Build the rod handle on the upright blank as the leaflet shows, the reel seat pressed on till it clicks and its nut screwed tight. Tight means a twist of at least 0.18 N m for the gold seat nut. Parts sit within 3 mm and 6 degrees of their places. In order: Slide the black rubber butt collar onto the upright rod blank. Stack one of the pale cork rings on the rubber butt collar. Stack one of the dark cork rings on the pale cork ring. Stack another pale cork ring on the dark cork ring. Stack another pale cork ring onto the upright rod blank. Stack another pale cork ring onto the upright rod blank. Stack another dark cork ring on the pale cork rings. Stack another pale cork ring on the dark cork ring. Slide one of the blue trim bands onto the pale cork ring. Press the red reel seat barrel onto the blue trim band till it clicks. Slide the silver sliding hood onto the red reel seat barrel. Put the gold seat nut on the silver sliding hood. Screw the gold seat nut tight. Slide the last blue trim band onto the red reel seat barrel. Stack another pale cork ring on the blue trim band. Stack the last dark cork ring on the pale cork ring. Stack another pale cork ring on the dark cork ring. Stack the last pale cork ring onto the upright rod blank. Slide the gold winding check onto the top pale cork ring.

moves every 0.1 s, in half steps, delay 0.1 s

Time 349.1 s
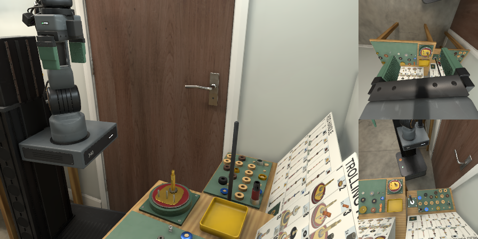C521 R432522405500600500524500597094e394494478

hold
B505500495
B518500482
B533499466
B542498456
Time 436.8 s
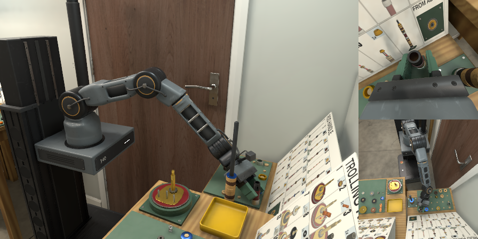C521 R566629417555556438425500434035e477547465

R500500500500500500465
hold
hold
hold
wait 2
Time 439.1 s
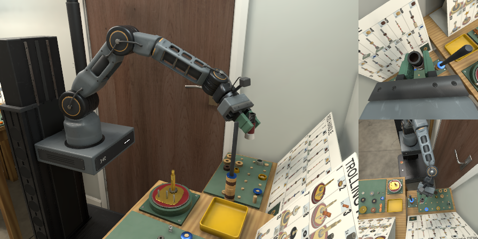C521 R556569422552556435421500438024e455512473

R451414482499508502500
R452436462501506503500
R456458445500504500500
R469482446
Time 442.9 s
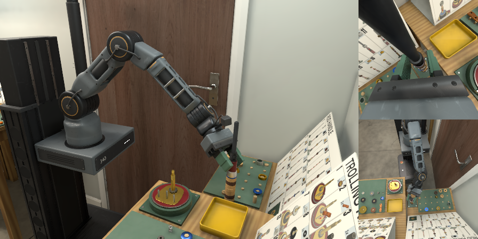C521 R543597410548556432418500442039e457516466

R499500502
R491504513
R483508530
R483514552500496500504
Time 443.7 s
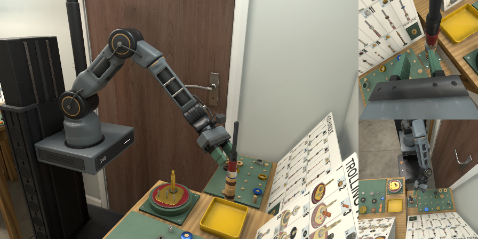C521 R544601426554556437424500435043e457514471

R571526578503474499500
R570528575502472501500
R568528574500472500507
R567528576500472500500
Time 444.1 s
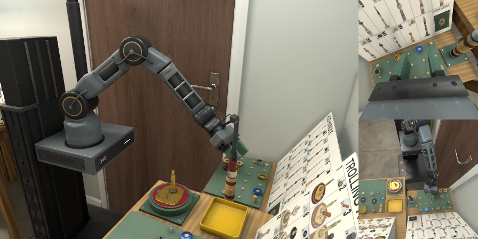C521 R558608443565556448438500422040e464520476

R567528576500474500500
R565528575501476498500
R565530575501476498500
R568536574500480500500
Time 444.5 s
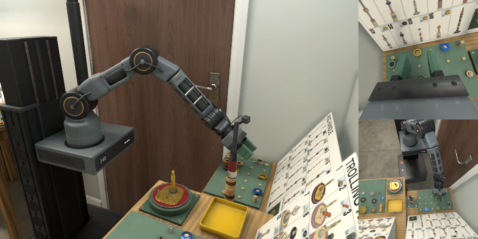C521 R572614459573556461453500412040e471529481

R566540569500484500500
R561542566500488500500
R553538560501492498500
R542532546
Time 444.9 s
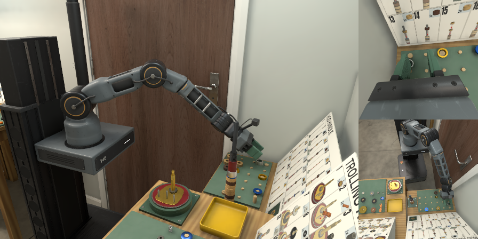C521 R586622473576556469462500407040e478543486

R528522529500498500500
R513510513
hold
hold
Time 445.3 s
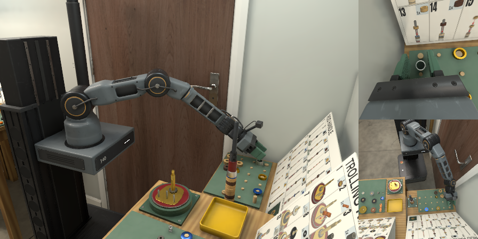C521 R590626479577556470463500407040e481552490

hold
hold
R499514497
R499528497
R498534499
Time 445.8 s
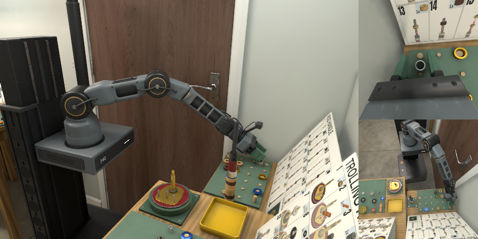C521 R590628479577556470463500407040e481553489

R499528502
R499516502
hold
hold
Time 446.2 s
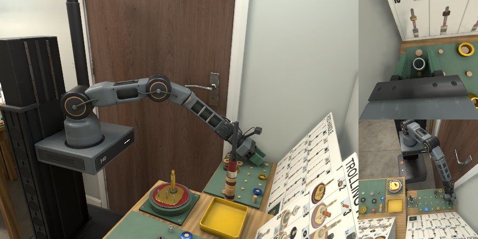C521 R590633479577556470463500407040e482557490

R500500500500500500460
hold
hold
hold
hold
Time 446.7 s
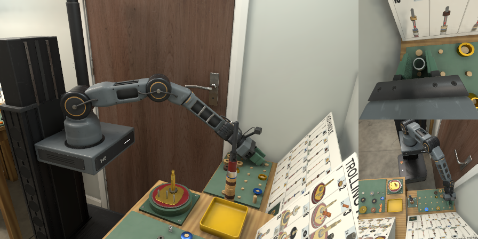C521 R590633479577556470463500407029e482557490

hold
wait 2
R498484499
R497464496
R488442483500506500500
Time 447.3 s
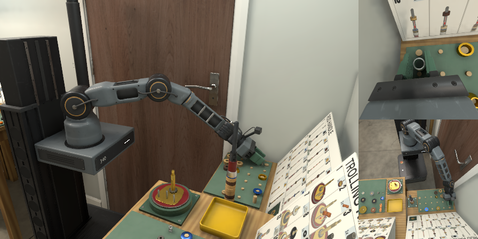C521 R590632479577556470463500407029e482556490

R476430468500510500500
R465422454500514500500
R457422443500516500500
R453424438500518500500
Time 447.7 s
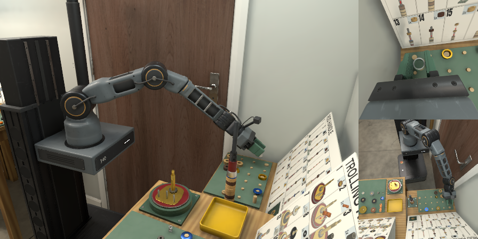C521 R586618473575556465458500409029e478543488

R453424438500518500500
R453424438500518500500
R453424438499518502500
R452422436499518502500
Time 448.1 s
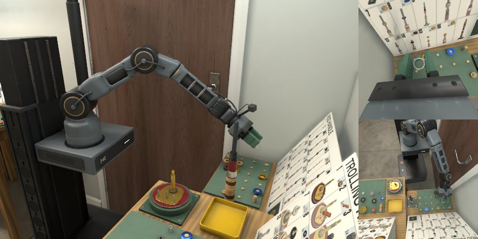C521 R576602460571556456447501415029e470527483

R450422435500518500500
R449424437500518500500
R452426440499518502500
R453426438499518502500
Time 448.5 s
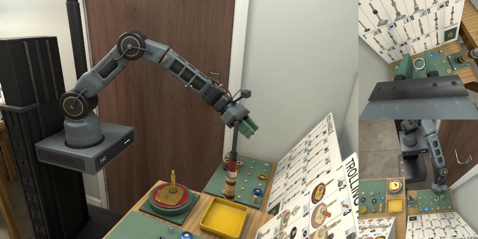C521 R565585447565556448437501422029e460515480

R451424437500518500500
R453422438500518500500
R453424441500518500500
R455430437500518500500
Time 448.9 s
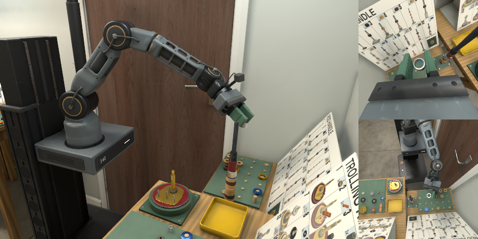C521 R555569434557556440427500431029e450507477

R454438430500518500500
R461454422500514500500
R469472418500510500500
R482490433
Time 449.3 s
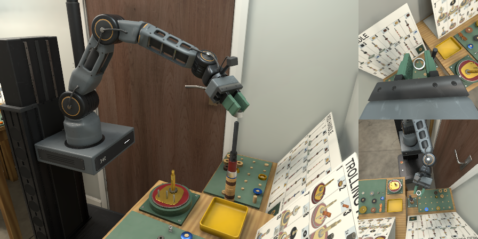C521 R546556420550556434420501440029e443503474

R491502455
R497504479
hold
hold
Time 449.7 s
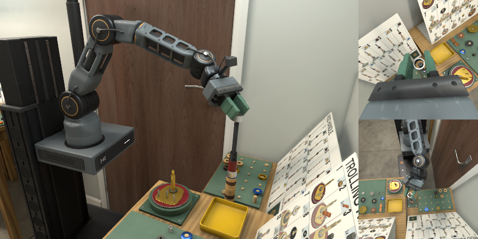C521 R543556409548556433419501442029e443504471

hold
R499508502
R499516502
R499528502499502502500
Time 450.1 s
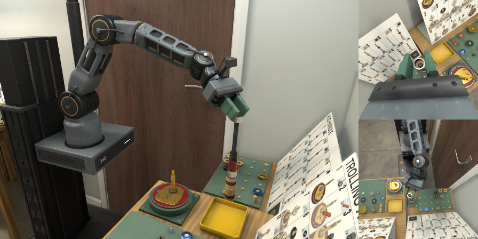C521 R543556409548556433419501442029e443504471

R500538500
R502558501500500500500
R500574500
R498578499
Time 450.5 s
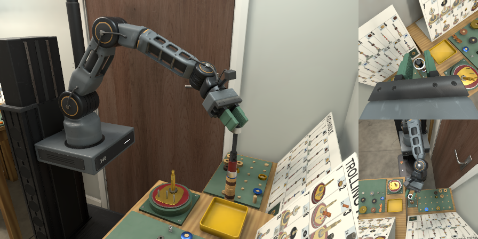C521 R543567410548556432418500443029e445505470

R498568499
R500548500
R499532502
R499518502
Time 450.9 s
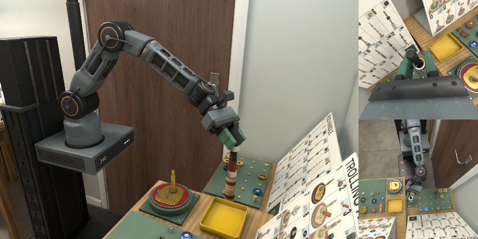C521 R543579409548556432418500442029e450509468

R499514502
R500508500
hold
hold
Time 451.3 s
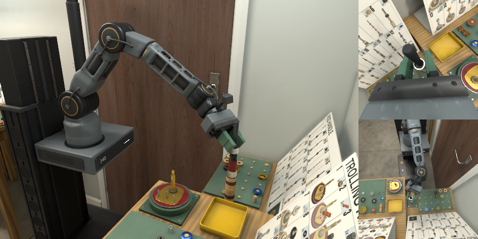C521 R543581410548555432418500442029e451510468

R499504497
R500504496
hold
R500504496
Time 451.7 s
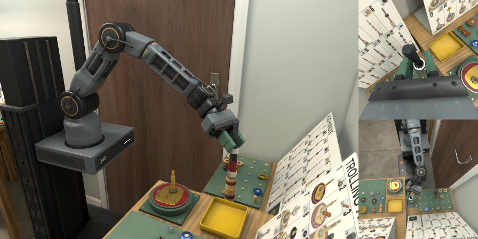C521 R543581410548556432418500442029e451510468

R500506496
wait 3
R500504496
hold
R501504494
R502506496
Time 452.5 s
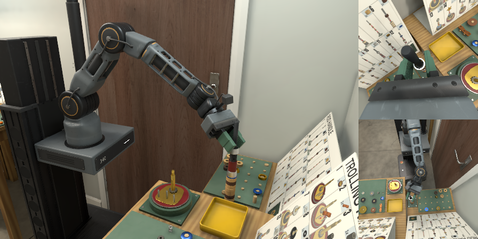C521 R543581409548556432418501442029e451510468

hold
R501502498
hold
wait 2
R499514497
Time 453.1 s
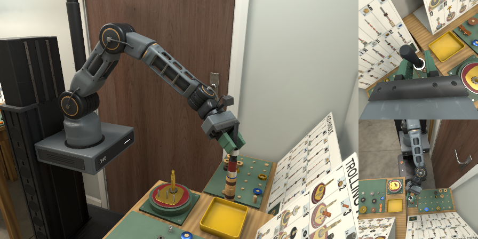C521 R543582409548556432418500442029e451510468

R498526499
R498530499
R497524501500500500515
R497514501500500500510
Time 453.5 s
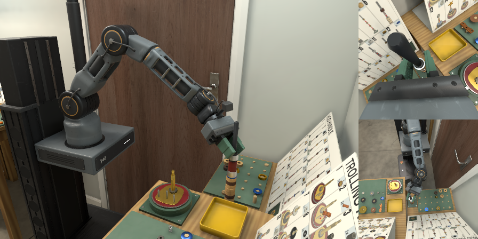C521 R543587409548556432418500443029e453511467

hold
hold
hold
hold
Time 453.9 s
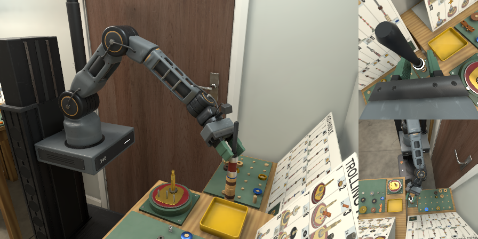C521 R543588409548556432418500443039e453512467

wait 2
R493504514
R485508530500500500505
R472512551
R471518562500498500500
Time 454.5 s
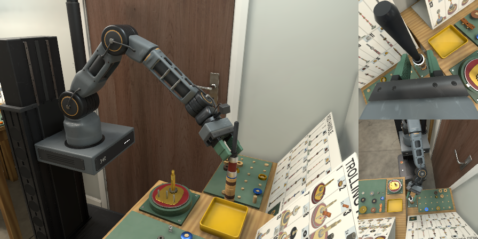C521 R541589412548556432418500443039e452511468

R505532565500492500500
R547546562500486500497
R573554556500482500500
R578550550500480500500
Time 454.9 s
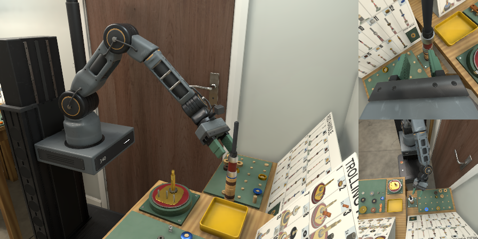C521 R542595425551556435421500438044e455512473

R578548546500480500507
R579550544500480500500
R578550546501482498500
R577550547501482498500
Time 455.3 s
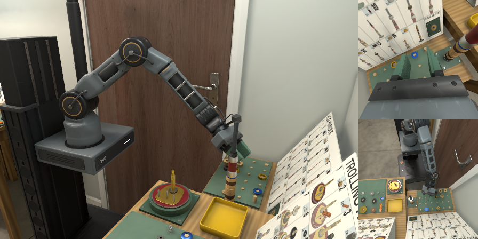C521 R559606435560556442431499428041e466523475

R577552547500484500500
R576552545500488500500
R573552541500490500500
R564550537
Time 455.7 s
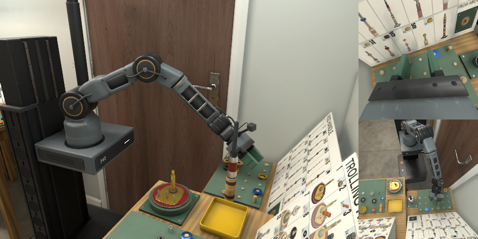C521 R575617445565556449439500421041e475538478

R547540528501496498500
R530528517
R514512507
R505504503
